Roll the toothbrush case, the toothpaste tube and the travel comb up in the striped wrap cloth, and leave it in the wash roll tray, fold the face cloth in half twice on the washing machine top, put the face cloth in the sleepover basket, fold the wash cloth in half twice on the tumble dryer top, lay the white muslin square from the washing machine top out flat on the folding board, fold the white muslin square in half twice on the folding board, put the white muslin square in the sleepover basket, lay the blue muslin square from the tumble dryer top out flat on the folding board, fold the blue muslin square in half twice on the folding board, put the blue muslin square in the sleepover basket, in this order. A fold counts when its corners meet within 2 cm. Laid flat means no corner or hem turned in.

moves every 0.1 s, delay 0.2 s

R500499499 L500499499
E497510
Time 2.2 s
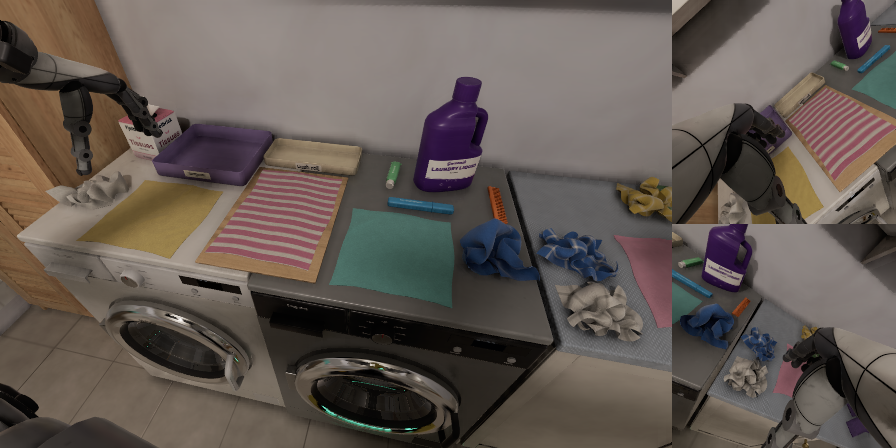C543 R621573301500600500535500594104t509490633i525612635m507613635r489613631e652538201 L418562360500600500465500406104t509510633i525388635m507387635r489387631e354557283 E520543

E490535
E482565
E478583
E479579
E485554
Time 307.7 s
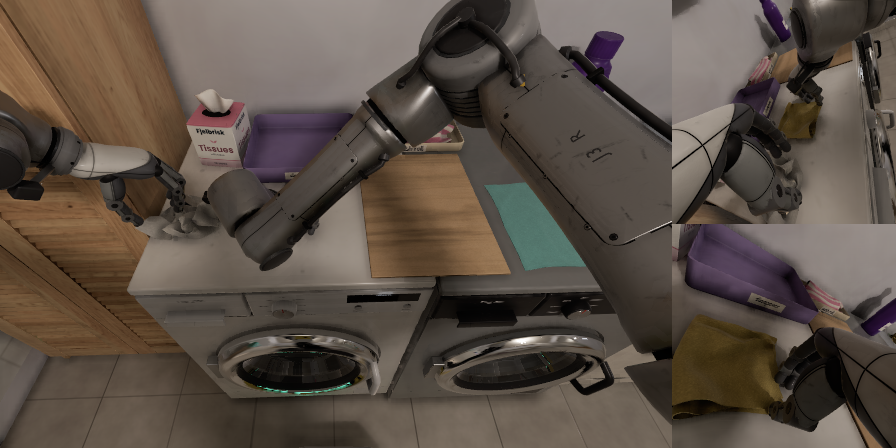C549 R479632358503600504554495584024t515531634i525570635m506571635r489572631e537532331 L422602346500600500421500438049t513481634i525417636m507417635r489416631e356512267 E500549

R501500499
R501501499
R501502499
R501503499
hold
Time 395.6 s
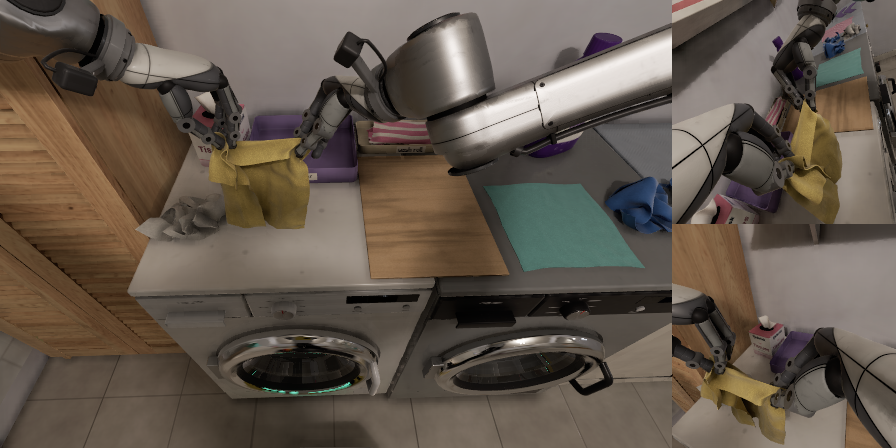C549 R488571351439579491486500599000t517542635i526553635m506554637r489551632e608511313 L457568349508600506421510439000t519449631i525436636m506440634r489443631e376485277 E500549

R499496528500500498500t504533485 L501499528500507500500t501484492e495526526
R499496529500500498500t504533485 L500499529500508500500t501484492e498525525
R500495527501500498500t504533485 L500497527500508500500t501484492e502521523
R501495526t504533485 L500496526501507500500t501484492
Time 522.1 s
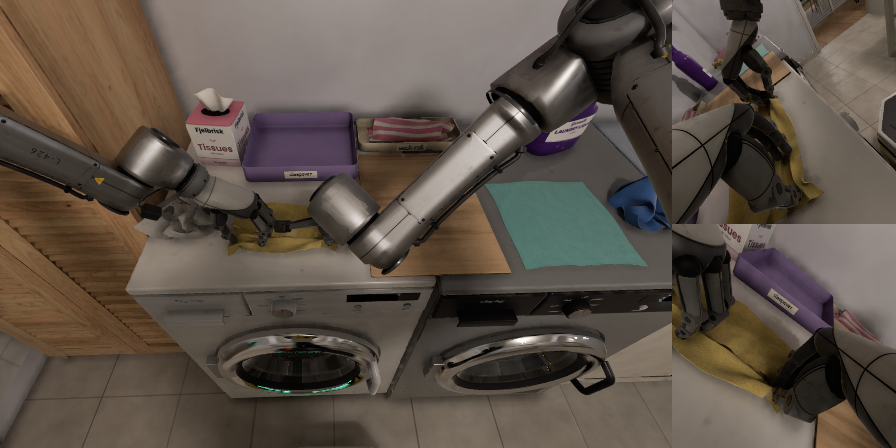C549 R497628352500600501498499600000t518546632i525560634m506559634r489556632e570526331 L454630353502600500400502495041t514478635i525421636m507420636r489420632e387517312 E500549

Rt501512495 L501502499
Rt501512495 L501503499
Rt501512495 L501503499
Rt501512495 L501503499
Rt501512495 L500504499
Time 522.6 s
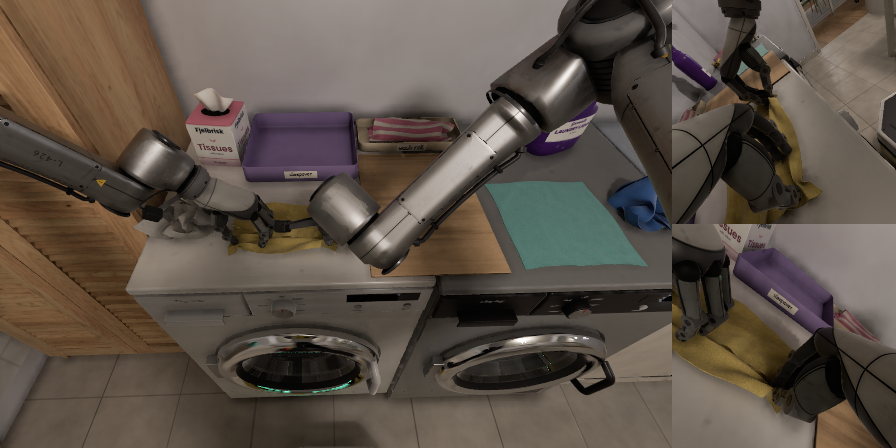C549 R497628352500600501498499600000t518546632i525560634m506559634r489556632e570526331 L455631353502600500400502495041t514478635i525421636m507420636r489420632e387517312 E500549

Rt501512495
Rt501512495 L500503499
Rt501512495
Rt501512495 L500502499t500500499
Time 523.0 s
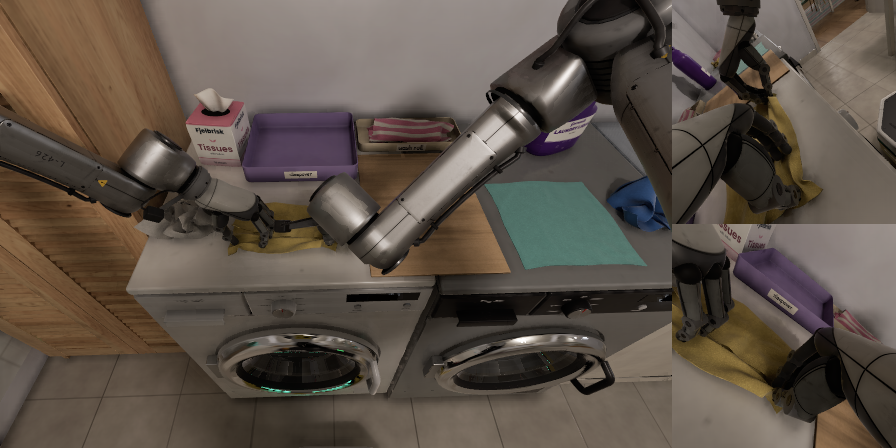C549 R497628352500600501498499600000t518546632i525560634m506559634r489556632e570526332 L455632354501600500400501495041t514478634i525421636m507420635r489420632e387518313 E500549

Rt501512495
Rt501512495
Rt501512495
Rt501512495 Li500499500
Rt501512495 Lt500500501
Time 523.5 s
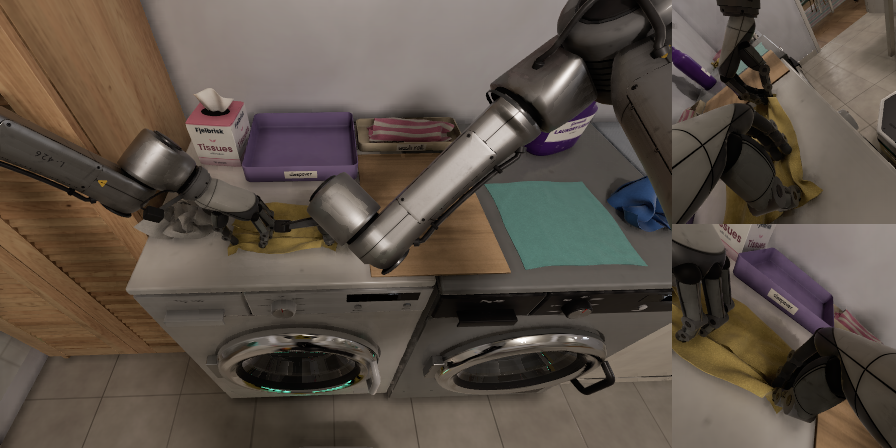C549 R497629352500600501498499600000t518546632i525560634m506559634r489556632e570526331 L455632354502600500400502495042t514478633i525421636m507420635r489420632e387518313 E500549

Rt501512495 Lt500499501i500502500m500502500r500502500
Rt501512495 L501502499t500498500m500501500r500504500
Rt501512495 L502503499t501490498i500507499m500504499r500506500
Rt501512495 L503503499t501482497i499510498m500506499r500505500
Rt501512495 L503502499t502480496i499510498m500506499
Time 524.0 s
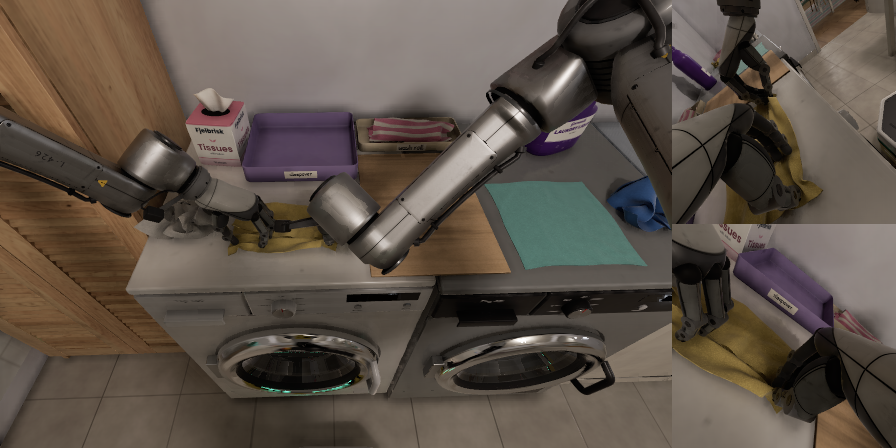C549 R497628352500600501498499600000t518546632i525560634m506559634r489556632e570526332 L455632354502600500400502495040t514478634i525423636m507421635r489423632e387518313 E500549

Rt501512495 L503502499t501486497i499509498m500505499r500503500
Rt501512495 Lt500491497i500508498m500505499r500505500
Rt501512495 L502502498t499494499i500507499m500505500r500505500
Rt501512495 L502502499t499496499m500504500r500504500
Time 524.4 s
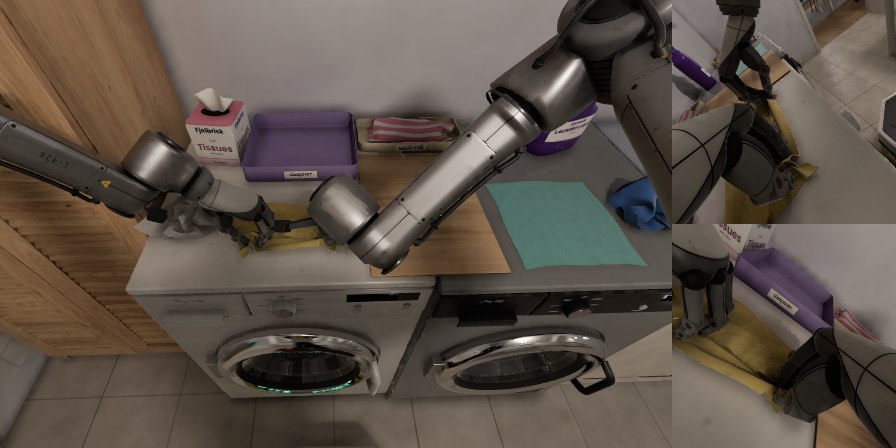C549 R497628352500600501498499600000t518546632i525560634m506559634r489556632e570526331 L456632354502600500400502495011t518458630i524433633m507428633r489428632e388518313 E500549

Rt501512495 L502501499t499497499i500504499m500504500r500504500
Rt501512495 L502502499t499496499i500504499m500504500r500504500
Rt501512495 Lt499496499
Rt501512495 Lt499496500r500502500
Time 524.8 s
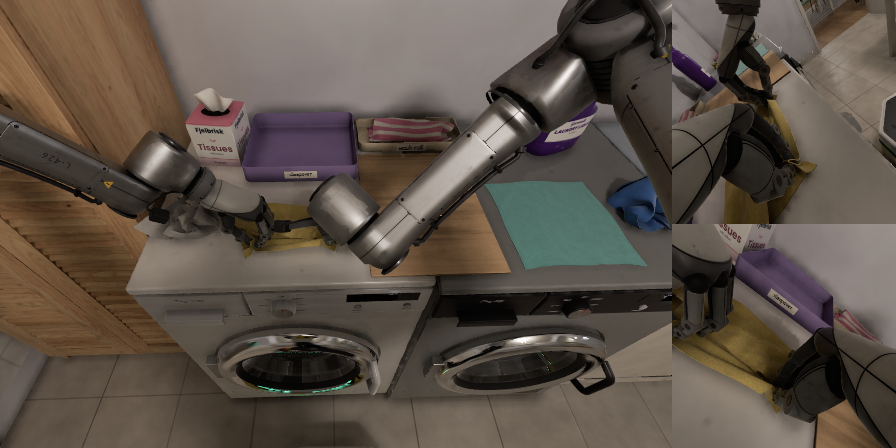C549 R497628352500600501498499600000t518546632i525560634m506559634r489556632e570526331 L457632354502600500400502495002t518454629i524438633m507433633r489434632e388519314 E500549

Rt501512495 Lt499497500i500503500r500502500
Rt501512495 Lt499499500i500502500m500501501
Rt501512495 Lt499502501i500501501r500502500
Rt501512495 Lt498503501i500500501r500502500
Rt501512495 Lt499501501
Rt501512495 L499502498t500493498i499504499m500503500r500502500
Rt501512495 Lt500489496i499506498m500504499
Rt501512495 L499501499t500489496i499507498m500505499
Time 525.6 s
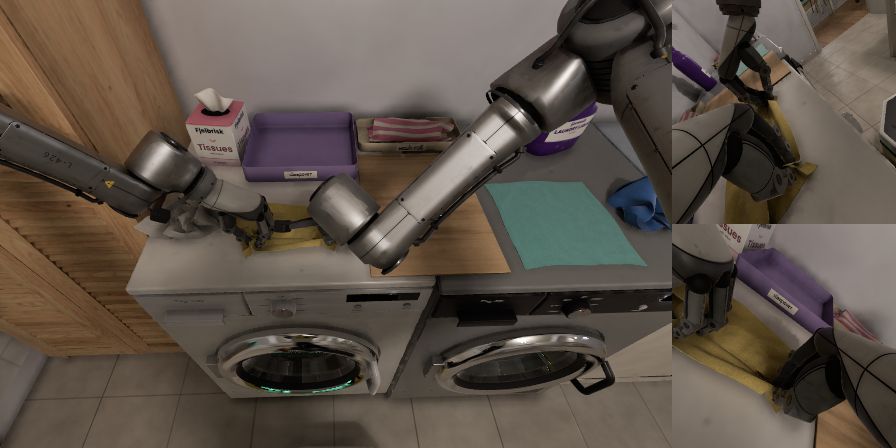C549 R497628352500600501498499600000t518546632i525560634m506559634r489556632e570526332 L457632354502600500400502495003t518457632i524440634m507436634r489439632e388519314 E500549

Rt501512495 Lt500489496r500501500
Rt501512495 Lt500489496
Rt501512495 Lt500489495i499508497m500503499r500502500
Rt501512495 Lt500488495i499509497m499504499
Rt501512495 Lt500488496
Rt501512495 Lt500488496
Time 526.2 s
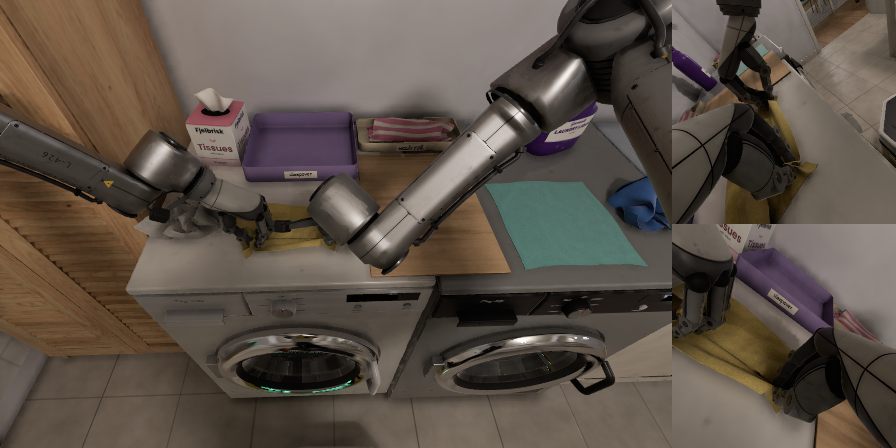C549 R497628352500600501498499600000t518547632i525560634m506559634r489556632e570526331 L457632354502600500400502495000t518455632i524440634m507439634r489441632e388519314 E500549

Rt501512495 L500501498t501488495r500501500
R501492501t501512495 L501494499t501487495m500504499
R501484504t501512495 L502485500t501487495i499510497
R500479506t501512495e501482496 L503478503t501487495e503488498
R500479506t501512495 L502477505t501487495r500501500e502489497
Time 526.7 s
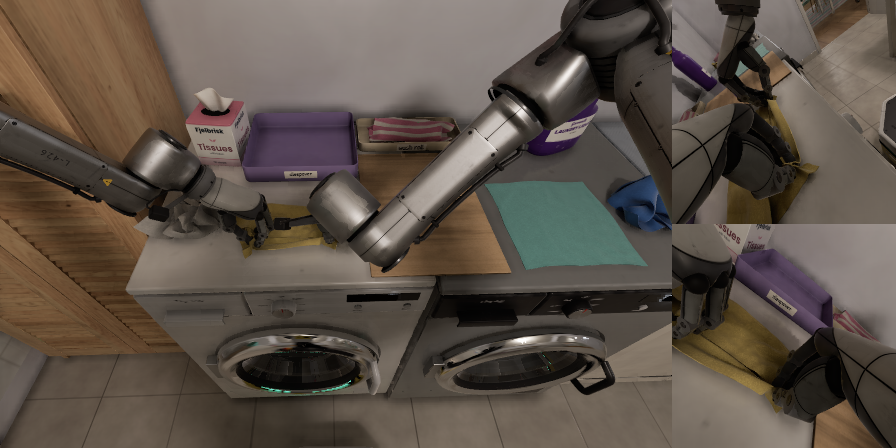C549 R497627353500600501498499600000t518547632i525560634m506559634r489556632e570525331 L457630354502600500400502495000t518455632i524440634m506441634r489443632e388518313 E500549

R500480507t501512495 L501478507t501486495e502492498
R500481507t501512495 L501479509t501486495i498510496m500504499e501494498
R500481508t501512495 L502479509t501486494r500501500e502495499
R500480508t501512495 L502479509t501486494i498511496e502495499
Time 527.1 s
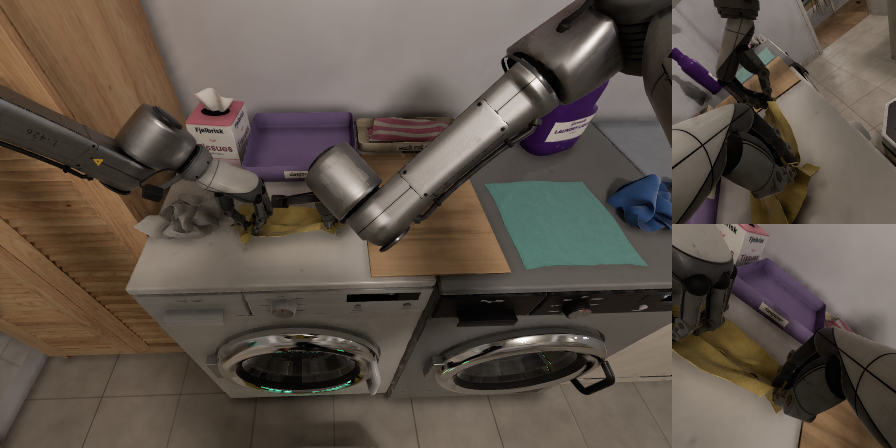C549 R497618356500600501498499600000t518547632i525560634m506559634r489556632e571518329 L458621356502600500400502495000t518455632i525440635m506441634r489444632e389513311 E500549

R501480507t501512495 L502479508t501486494e501496499
R500481506t501512495 L501480507t501486494e500498499
R500487504t501512495 L501486505t501485494m500504498r500501500
Rt501512495 Lt501485494
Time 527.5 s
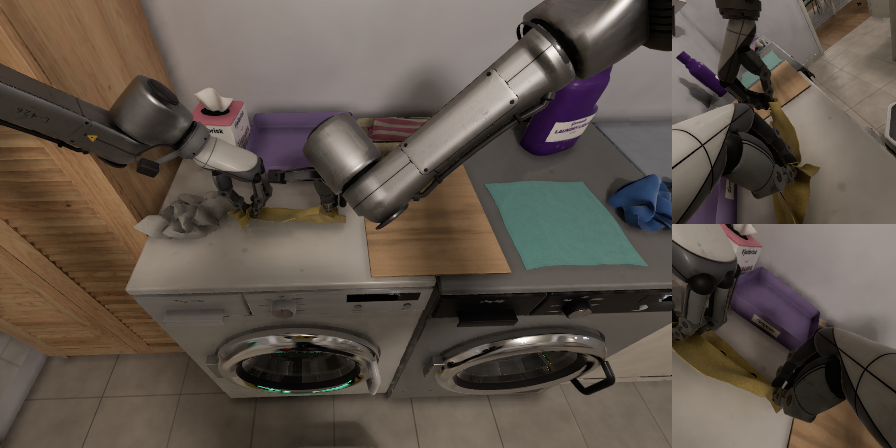C549 R497610359500600501498499600000t518546632i525560634m506559634r489556632e572511327 L458613360502600500400502495000t518456633i524441635m506441635r489445632e388510310 E500549

Rt501512495 Lt501485494
Rt501512495 Lt501485494
Rt501512495 Lt501485494
Rt501512495 Lt501485494
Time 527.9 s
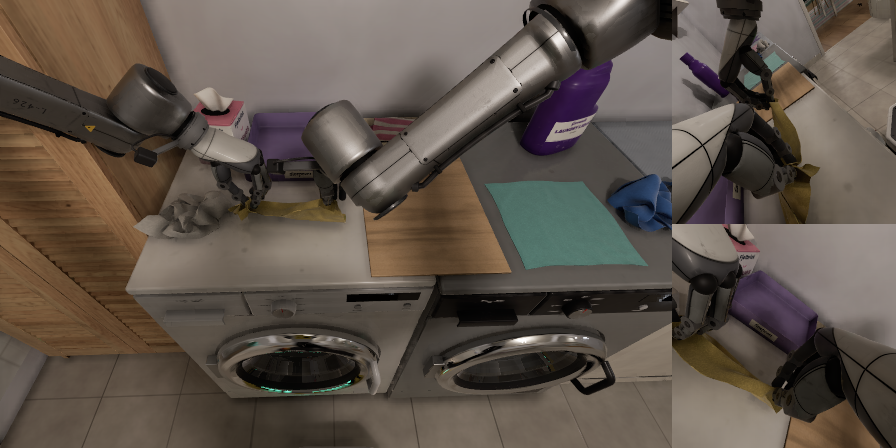C549 R496608360500600501498499600000t518546632i525560634m506559634r489556632e572509326 L458610362502600500400502495000t518456633i524441635m506442634r489445632e388509309 E500549

Rt501512495 Lt501485494
Rt501512495 L501499498t501485494
Rt501512495 Lt501485494
Rt501512495 Lt501485494
Rt501512495 Lt501485494
Rt501512495 Lt501485494
R501495502t501512495 L500494502t501485494
R500487508t501512495 L500486508t501485494e500501501
R499480513t501512495 L501479512t501485494e500502501
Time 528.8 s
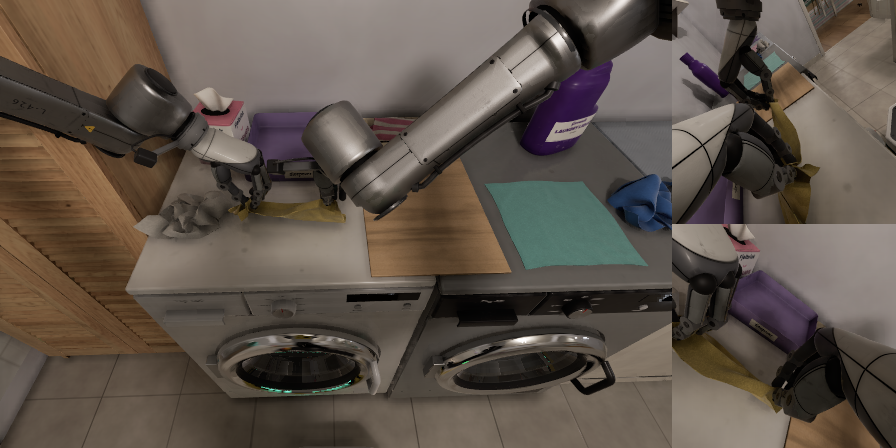C549 R497608360500600501498499600000t518546632i525560634m506559634r489556632e572509326 L458610361502600500400502495000t518456633i524441635m506442634r489445632e388509309 E500549

R499477515t501512495 L501477514t501485494e501502502
R499477515t501512495 L500476514t501485494e502501502
R499476515t501512495 L500476515t501485494e503501503
R499477514t501512495 L500476515t501485494e503503504
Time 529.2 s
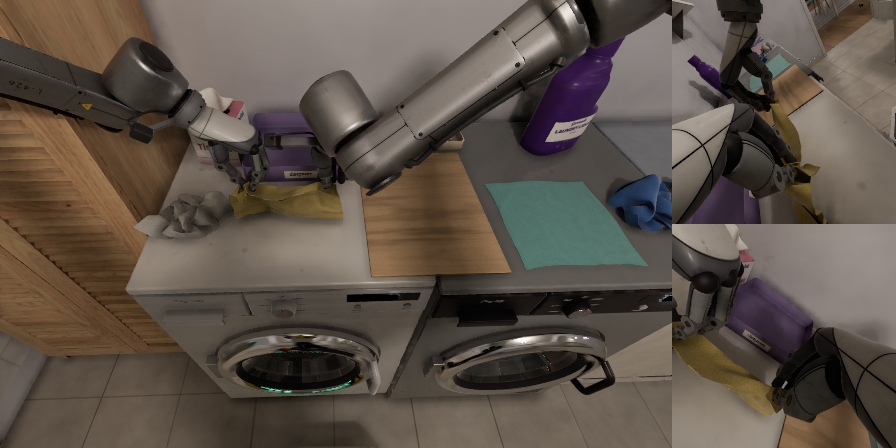C549 R496600366500600500498500600000t518546632i525560634m506559634r489556632e573505324 L458602367502600500400502495000t518456633i524441635m506442634r489445632e388508309 E500549

R499477515t501512495 L500476515t501485494e502505504
R499478515t501512495 L499477514t501485494e504504505
R499478515t501512495 L499477515t501485494
R500478516501500500500t501512495 L499477515t501485494
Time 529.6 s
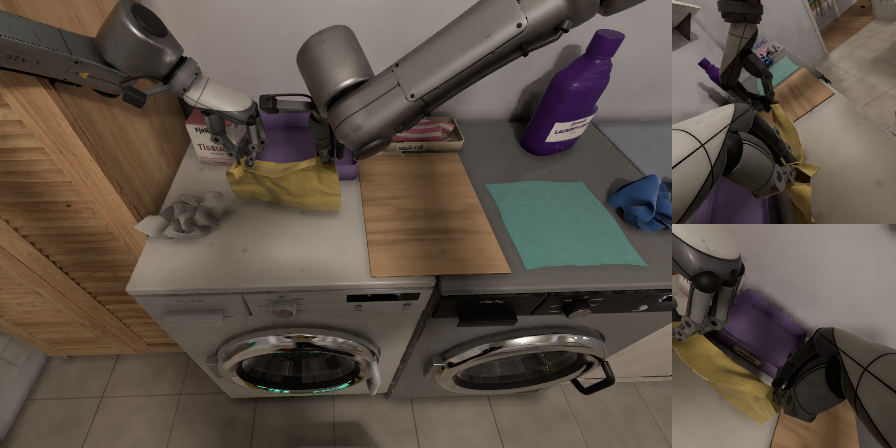C549 R495591373500600500498500600000t518546632i525560634m506559634r489556632e572499322 L457592374502600500400502495000t518456633i524441635m506442634r489445632e388508309 E500549

R500478516t501512495 L500477516t501485494
R500479515t501512495 L500478517t501485494
R499478515t501512495e493494498 L499478517t501485494e510504509
R498478516t501512495e492494498 L499478516t501485494e509507509
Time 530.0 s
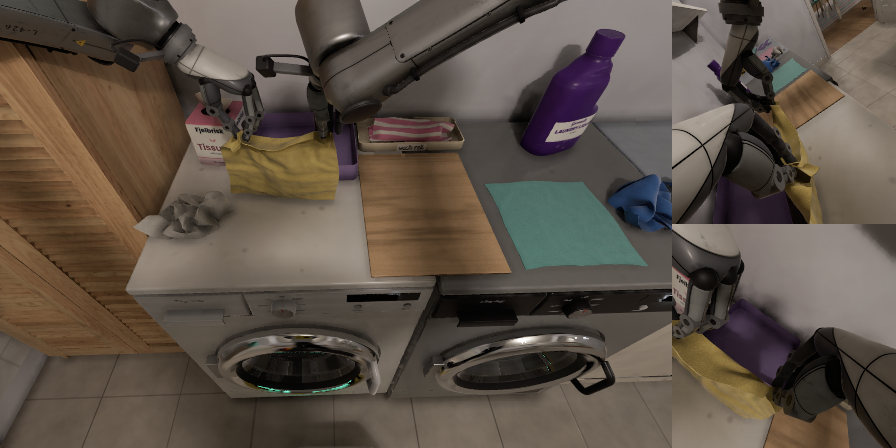C549 R494582380500600501498499600000t518546632i525560634m506559634r489556632e571496320 L456583381502600500400502495000t518456633i524441635m506442634r489445632e391507310 E500549

R498478516t501512495e492496499 L498479515t501485494
R499482512t501512495 L499483512t501485494
R501490506t501512495 L501490506t501485494
Rt501512495 Lt501485494
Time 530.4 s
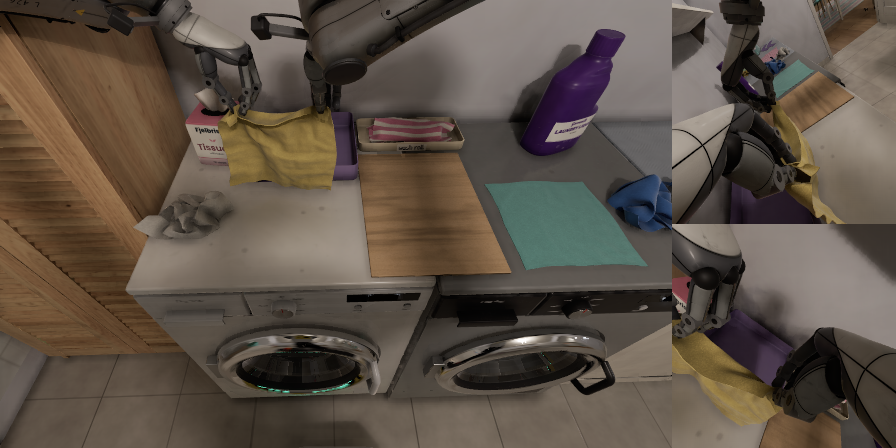C549 R493574387500600501498499600000t518547632i525560634m506559634r489556632e569493318 L455575388502600500400502495000t518456633i524441635m506442634r489445632e394508313 E500549

Rt501512495 Lt501485494
Rt501512495 Lt501485494
Rt501512495 Lt501485494
Rt501512495 Lt501485494
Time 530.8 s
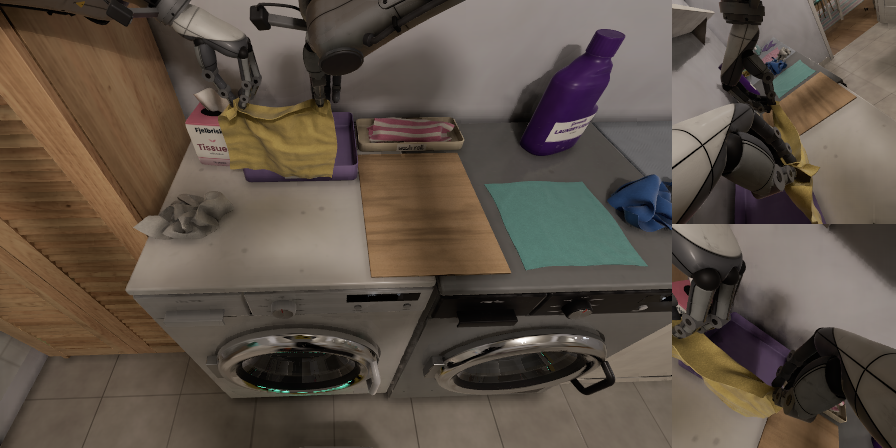C549 R493572388500600501498499600000t518546632i525560634m506559634r489556632e568493318 L455573389502600500400502495000t518456633i524441635m506442634r489445632e395507313 E500549

Rt501512495 Lt501485494
Rt501512495 Lt501485494
Rt501512495 Lt501485494
Rt501512495 Lt501485494
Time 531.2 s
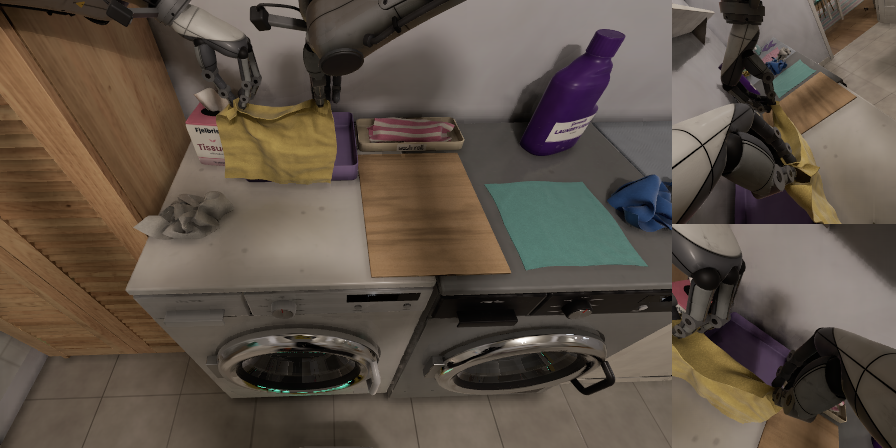C549 R493573388500600501498499600000t518546632i525560634m506559634r489556632e568493318 L455573389502600500400502495000t518456633i524441635m506442634r489445632e395507313 E500549

Rt501512495 Lt501485494
Rt501512495 Lt501485494
Rt501512495 Lt501485494
Rt501512495 Lt501485494
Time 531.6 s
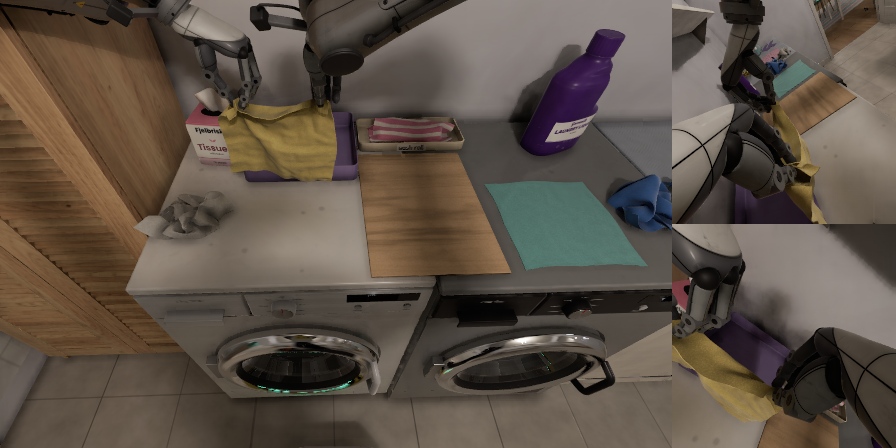C549 R493573388500600501498499600000t518546632i525560634m506559634r489556632e569493318 L455573389502600500400502495000t518456633i524441635m506442634r489445632e395507313 E500549

Rt501512495 Lt501485494
Rt501512495 Lt501485494
Rt501512495 Lt501485494
Rt501512495 Lt501485494
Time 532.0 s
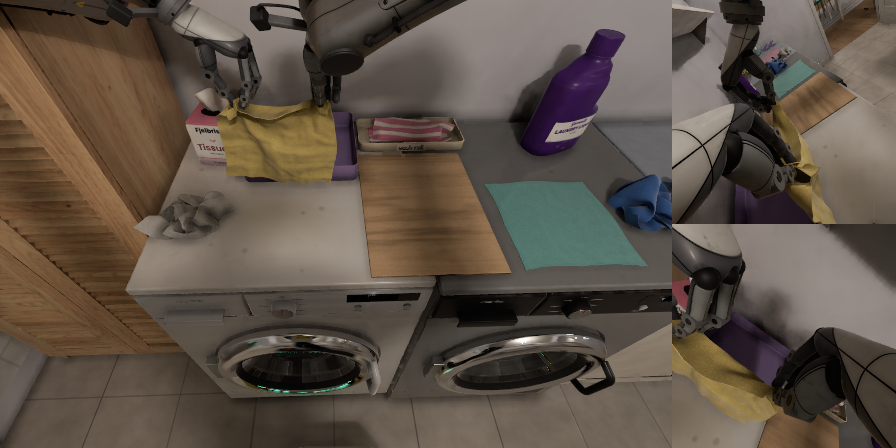C549 R493573388500600501498499600000t518546632i525560634m506559634r489556632e568493318 L455573389502600500400502495000t518456633i524441635m506442634r489445632e395507313 E500549

Rt501512495 Lt501485494
Rt501512495 Lt501485494
Rt501512495 Lt501485494
Rt501512495 Lt501485494
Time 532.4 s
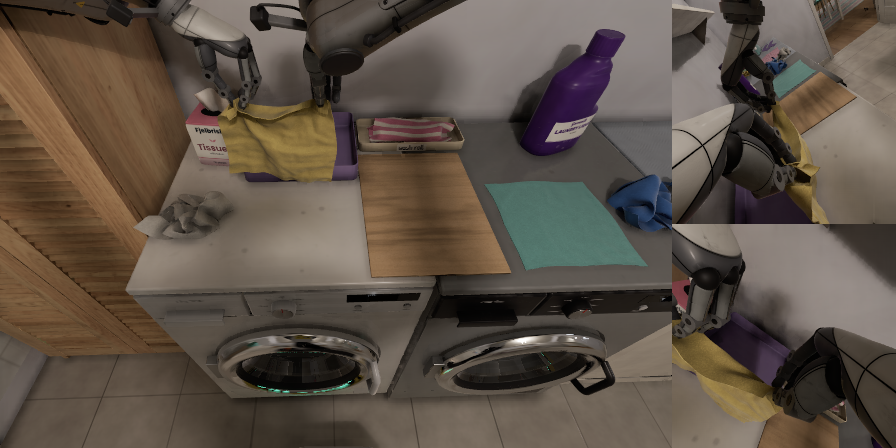C549 R493573388500600501498499600000t518546632i525560634m506559634r489556632e568493318 L455573389502600500400502495000t518456633i524441635m506442634r489445632e395507313 E500549

R505502502t501512495 L505501502t501485494
R510507507t501512495 L511506507t501485494
R515511512t501512495 L516510510501501500500t501485494
R516512513t501512495 L517511510t501485494
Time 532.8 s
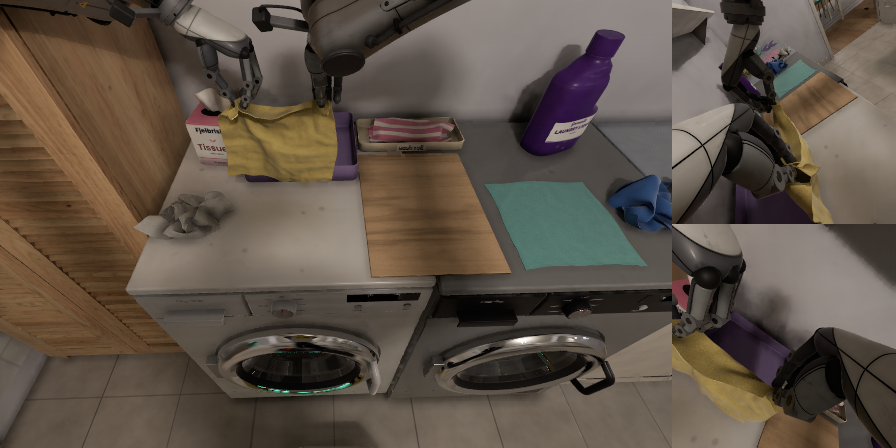C549 R495573389500600501498499600000t518546632i525560634m506559634r489556632e569493319 L456574390502600500400502495000t518456633i524441635m506442634r489445632e396508314 E500549

R513514507t501512495 L513513503t501485494
R508516497500500500500t501512495 L507516495t501485494
R505517489t501512495e502508504 L504517488t501485494
R503517487t501512495e501507503 L502517485t501485494
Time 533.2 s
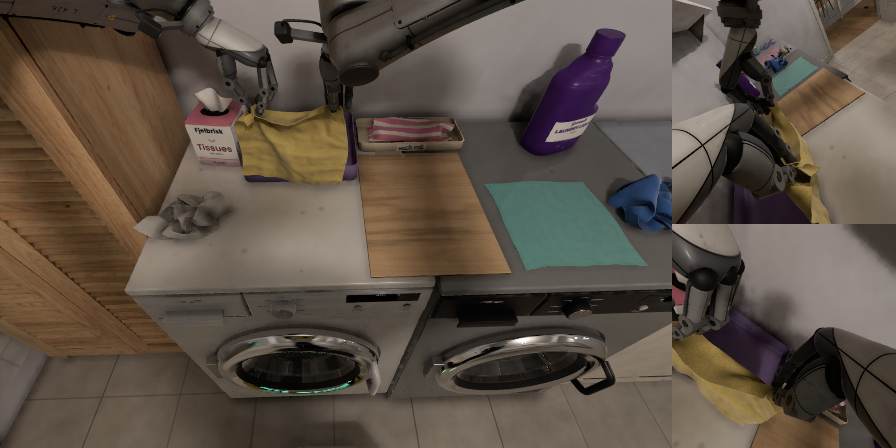C549 R500579393500600501498499600000t518546632i525560634m506559634r489556632e572497320 L462580393502600500400502496000t518456633i524441635m506442634r489445632e400512318 E500549

R503517486t501512495 L501516484t501485494
R502517485t501512495 L501516485t501485494
R502517485t501512495 L501516484t501485494
R501517485t501512495 L501516484t501485494
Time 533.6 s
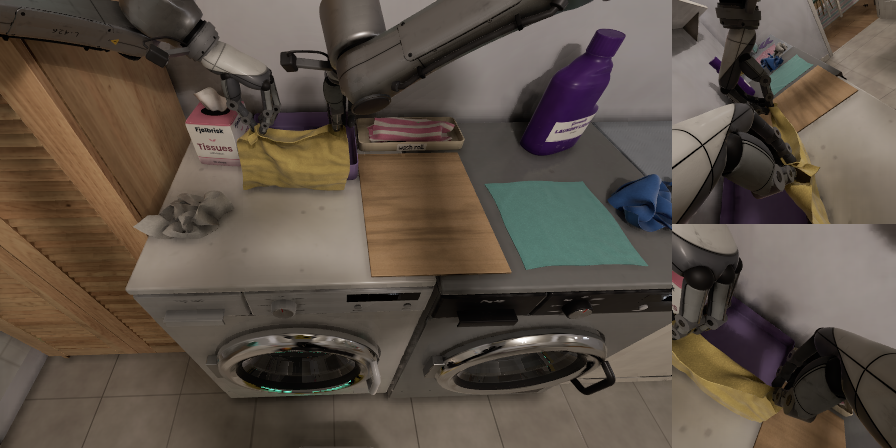C549 R501587388500600501498499600000t518546632i525560634m506559634r489556632e574499321 L463587388502600501400502496000t518456633i524441635m506442634r489445632e397513317 E500549

R501516484t501512495 L501515484t501485494
R501516484t501512495 L501515483t501485494
R501516483t501512495e500508504 L500515482t501485494
R501515483t501512495e499507504 L501515482t501485494
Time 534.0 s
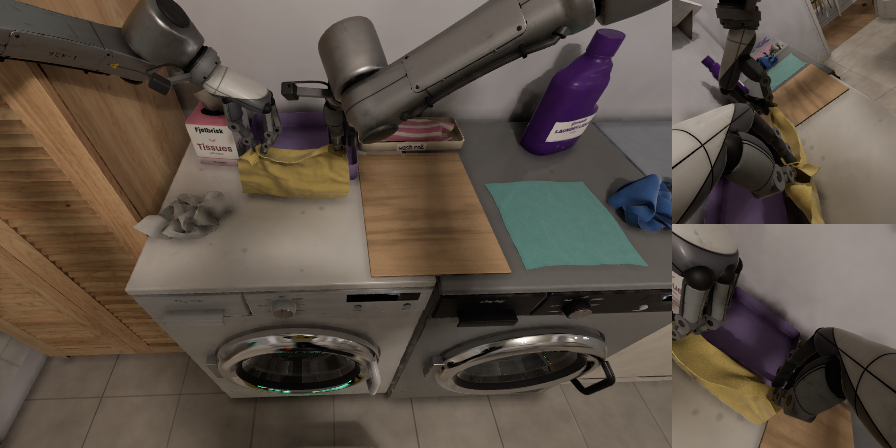C549 R501594382500600501498499600000t518546632i525560634m506559634r489556632e575503323 L463594382502600501400502496000t518456633i524441635m506442634r489445632e393514315 E500549

R501515483t501512495e500509504 L501514482t501485494
R501516483t501512495e501510504 L500514483t501485494
R501516483t501512495 L500515483t501485494
R501515483t501512495 L500515482t501485494
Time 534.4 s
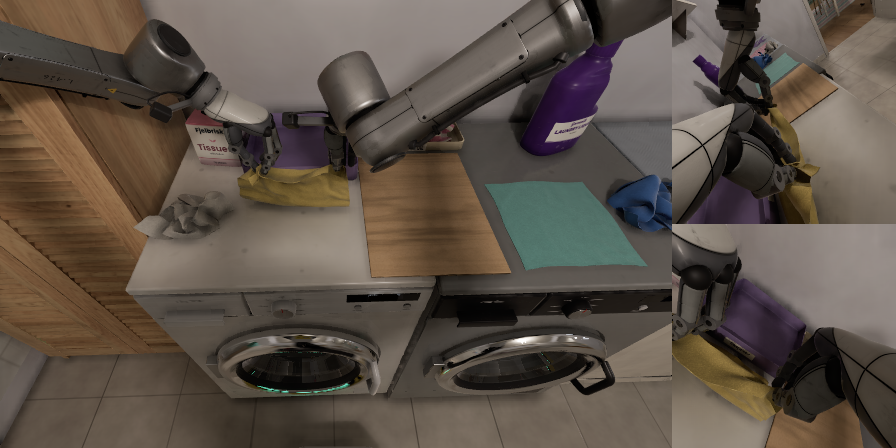C549 R501601376500600501498499600000t518546632i525560634m506559634r489556632e576506324 L463601375502600501400502496000t518456633i524441635m506442634r489445632e389516313 E500549

R501511487499500500500t501512495 L500511486t501485494
R501505494t501512495 Lt501485494
R501500498t501512495 Lt501485494
Rt501512495 Lt501485494
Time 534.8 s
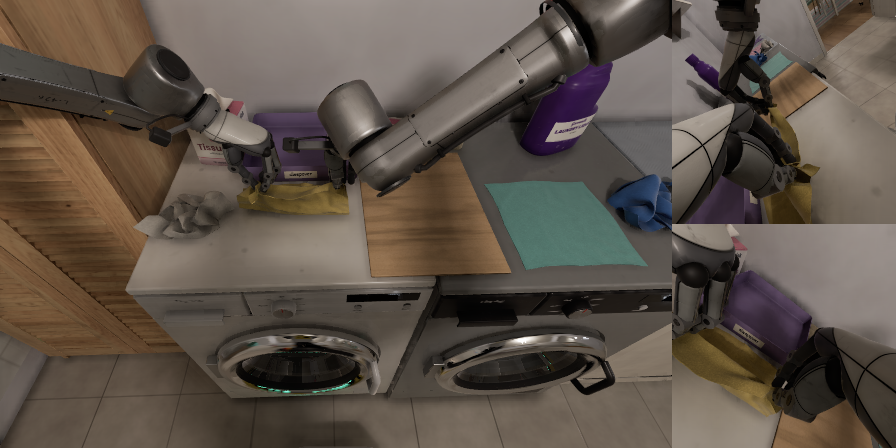C549 R501607370500600500498500600000t518546632i525560634m506559634r489556632e576509325 L462607369502600501400502496000t518456633i524441635m506442634r489445632e386518312 E500549

Rt501512495 Lt501485494
Rt501512495 Lt501485494
Rt501512495 Lt501485494
Rt501512495 Lt501485494
R501502496t501512495 L501501496t501485494
R501507491t501512495 L501507490t501485494
R500512486t501512495 L500512484500499500500t501485494
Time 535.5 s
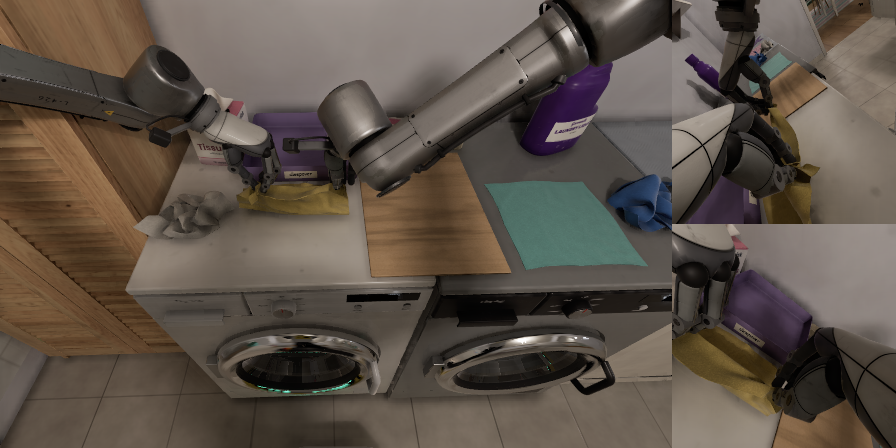C549 R501607370500600500498500600000t518546632i525560634m506559634r489556632e576509325 L462607369502600501400502496000t518456633i524441635m506442634r489445632e386518312 E500549

R500513483501500500500t501512495 L500513482t501485494
R500514483t501512495 L501513482t501485494
R501513483t501512495e497510504 L501513482499500500500t501485494
R501514483t501512495e497510504 L501514482t501485494
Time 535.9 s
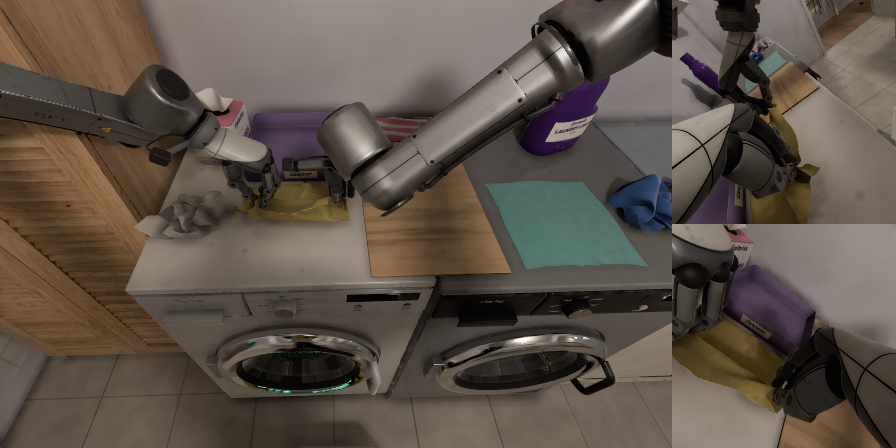C549 R501612364500600501498499600000t518546632i525560634m506559634r489556632e576513327 L462612363502600501400502495000t518456633i524441635m506442634r489445632e384519310 E500549

R501514483t501512495e497511504 L502514482t501485494
R501514483t501512495e498512504 L502513482t501485494
R501512483t501512495e498513504 L501511481t501485494
R500512483t501512495e497512504 L500511481t501485494
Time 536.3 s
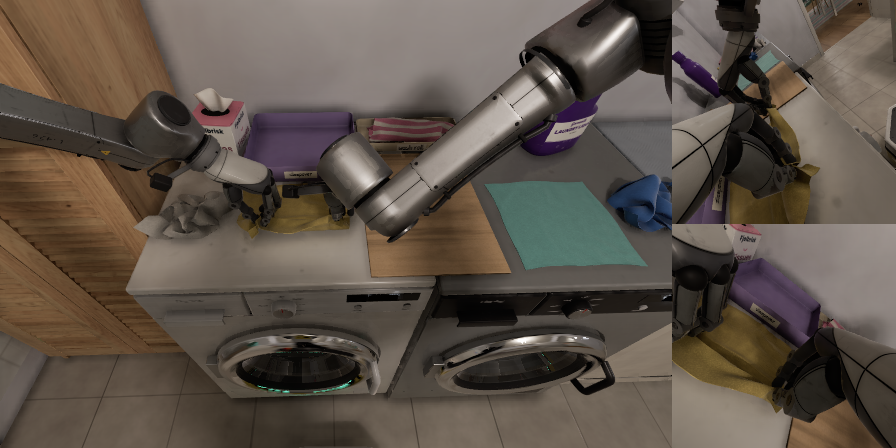C549 R501618358500600501498499600000t518546632i525560634m506559634r489556632e575517328 L462618355502600500400502495000t518456633i524441635m506442634r489445632e382522309 E500549

R500512482t501512495e497511504 L500512480t501485494
R501512482t501512495e496512503 L500512480t501485494
R502511482t501512495e497512503 L500511480t501485494
R501511481501500500500t501512495e494512503 L500511480t501485494
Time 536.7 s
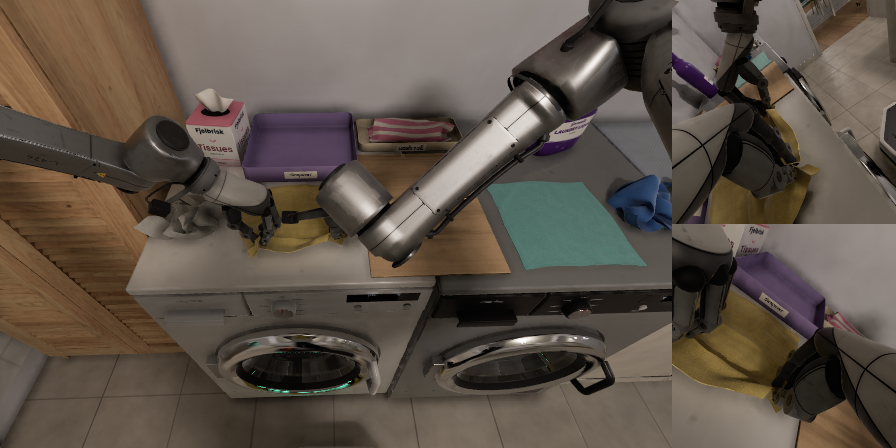C549 R501624351500600501498499600000t518546632i525560634m506559634r489556632e574522330 L462624348502600500400502495000t518456633i524441635m506442634r489445632e379524308 E500549

R501511481t501512495 L501511480t501485494
R501510484501500500500t501512495 L500510483t501485494
R501504492t501512495 L500504491t501485494
R501501497t501512495 Lt501485494
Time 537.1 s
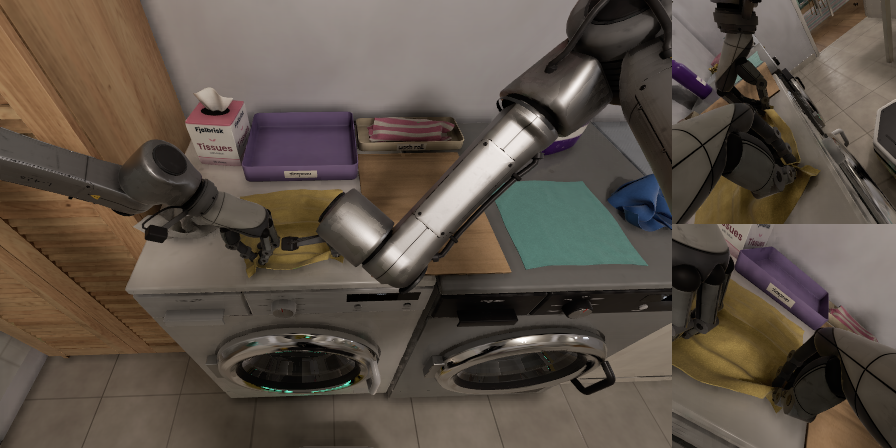C549 R501628344500600502499498600000t518546632i525560634m506559634r489556632e572526331 L462628340502600500400502495000t518456633i524441635m506442634r489445632e377526307 E500549

Rt501512495 Lt501485494
Rt501512495 Lt501485494
Rt501512495 Lt501485494
Rt501512495 Lt501485494
R501501499t501512495 L501501499t501485494
R501504499t501512495 L501504499t501485494
R501504499t501512495 L501504499t501485494
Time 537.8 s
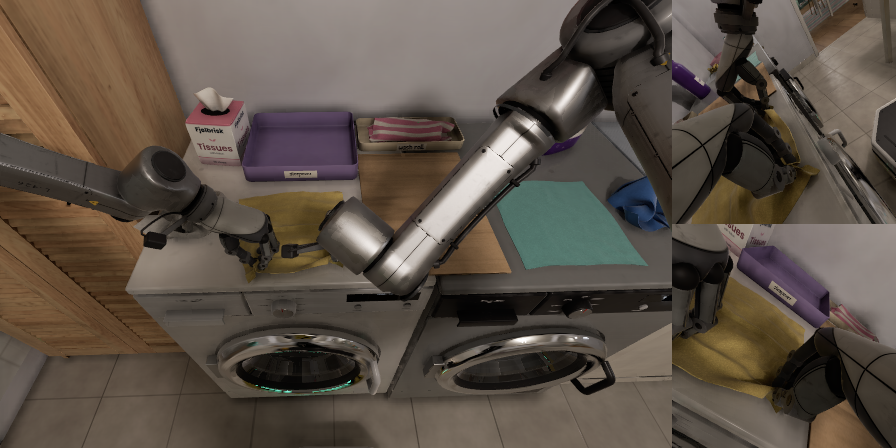C549 R501629343500600502498498600000t518546632i525560634m506559634r489556632e572528331 L462629339502600500400502495000t518456633i524441635m506442634r489445632e376527306 E500549

Rt501512495 Lt501485494
Rt501512495 Lt501485494
Rt501512495 Lt501485494
Rt501512495 Lt501485494
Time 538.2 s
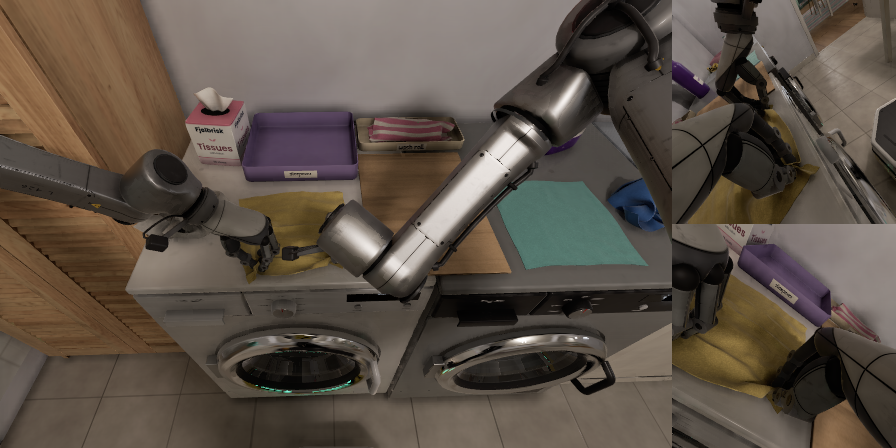C549 R501631342500600502498498600000t518546632i525560634m506559634r489556632e572529332 L462631339502600500400502495000t518456633i524441635m506442634r489445632e377528307 E500549

R501501499t501512495 L501500499t501485494
R501503499t501512495 L501502499t501485494
R501503499t501512495 L501503499t501485494
R501503499t501512495 L501503499t501485494
R501503499t501512495 L501504499t501485494
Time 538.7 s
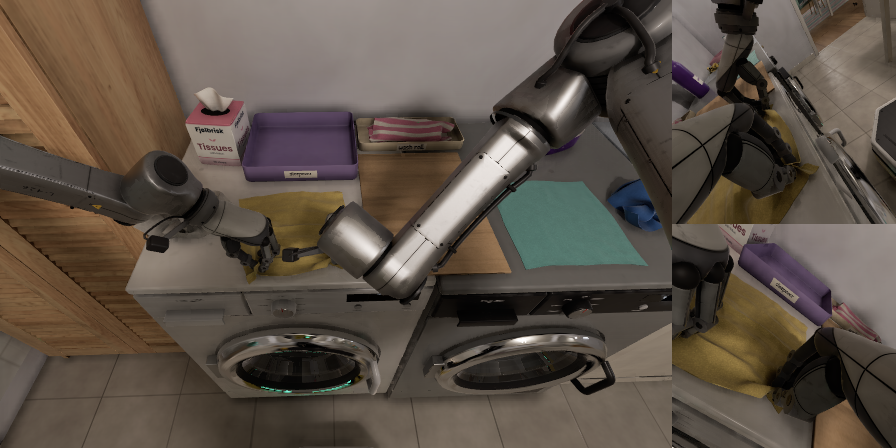C549 R501631342500600502498498600000t518546632i525560634m506559634r489556632e572530332 L462631339502600500400502495000t518456633i524441635m506442634r489445632e377528307 E500549

Rt501512495 L501503499t501485494
Rt501512495 Lt501485494
Rt501512495 L501502499t501485494
Rt501512495 Lt501485494
R501502499t501512495 Lt501485494
Rt501512495 Lt501485494
Rt501512495 Lt501485494
Rt501512495 Lt501485494
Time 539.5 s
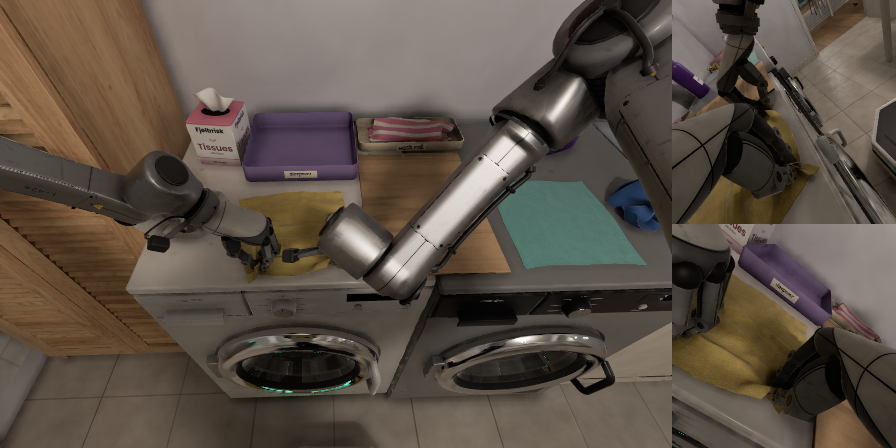C549 R501632343500600503498497600000t518546632i525560634m506559634r489556632e572531332 L462631339502600500400502495000t518456633i524441635m506442634r489445632e377529307 E500549

Rt501512495 Lt501485494
Rt501512495 L500502499t501485494
Rt500509497i499493498m500499500r500501500 L499502499t501488496i499508497m500502499r500498500
R501502498t499500500i499498499m500502500r500504500 L499502499t500497499i500503499m500499500r500495500
R501502497t498492502i500504501m500505501r500508500 L498502499t499507501i500495500m500494501r500492500
R501503496i500503501r500506500 L497502499t499505502i500497501m500497501
R501503496t498488502i500507501m500507501r500507500 L496502499t498509502i500494501m500495501r500493500
R501503496t498490503i500505501m500505502r500502500 L497502499r500497500
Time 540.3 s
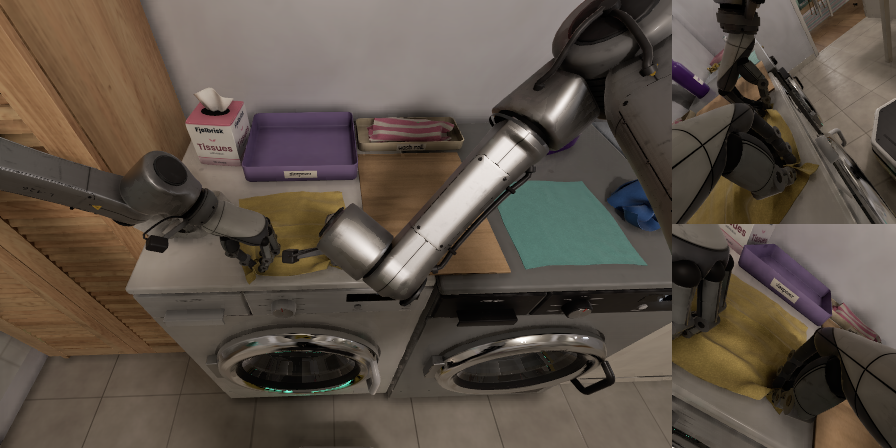C549 R501631342500600503498497600001t518544632i525561635m506561634r489562631e572531332 L461631339502600499400502495003t517458633i525439635m506439635r489439632e376529307 E500549

R501503496t498486502i500508500m500507501r500504500 L497503499t498511501i500492500m501494500r500495500
R501503496i501506501r500501500 L497503499t499508501i500496500m500499500r500500499
R501503496t497484501i500506500m500508500r500505500 L497502499t498511501i500494500m500497500r500497500
R502503496i500501500m500505501r500503500 L497502498t498510501i500496500m500499500
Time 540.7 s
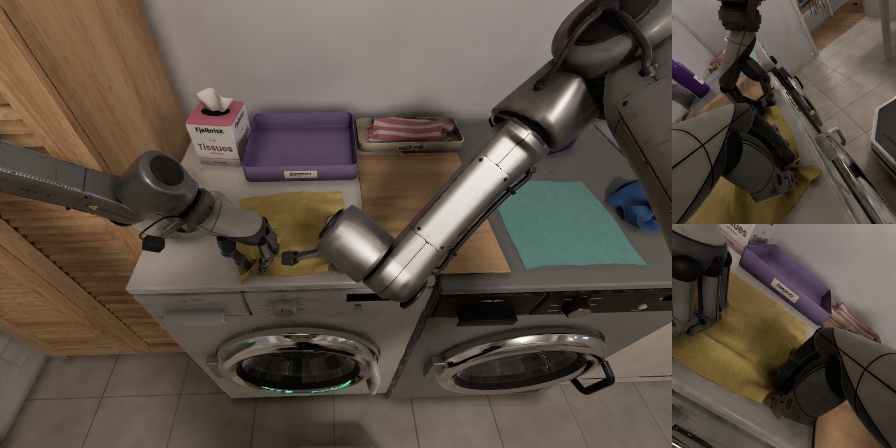C548 R501631341500600503498497600015t516537633i524568635m506568635r489567631e571531332 L460631339502600500400502495013t516463634i525433635m507433635r489433632e375529306 E500549

R502503496t497485501i500503500m501507501r500505500 L497503498t498513501i500493500m500495500r500495500
R501503496t498487501i500502500 L497503498i500499500m500498500r500497500
R501503496t498486501i500503500m500506500r500504500 L497502499t498513500i500498500m500495500r500495500
R501503496i500502500m500506500r500504500 L497502499i500501500m500497500r500497500
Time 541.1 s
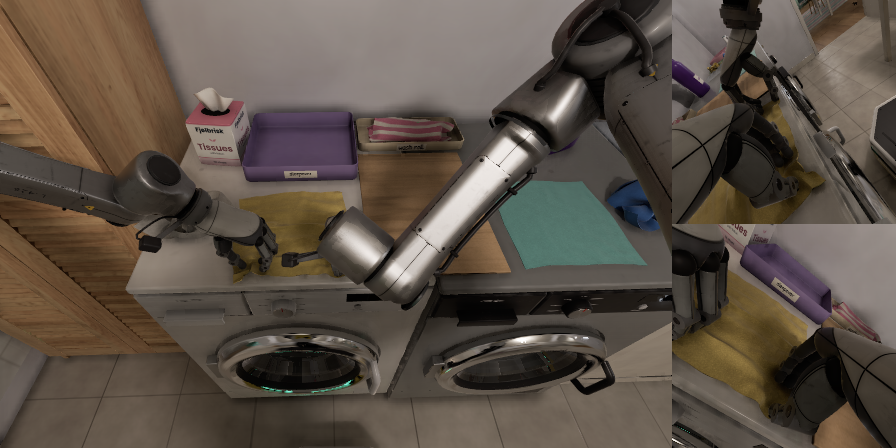C549 R501631340500600503498497600030t515528634i525572636m507574635r489572631e571531332 L459631339502600500400502495025t515469634i525427635m506430635r489430631e375529306 E500549

R501503496t498488501i500503500m500506500r500504500 L497503499t498512500i500496500m500494500r500494500
R501502496 L497502498t498513500i500493500m500492500r500493500
R501503496t499493500i500499500 L497502498t498512500i500492500r500494500
Rt501507499i500496499m500497499r500497500 Li500493500
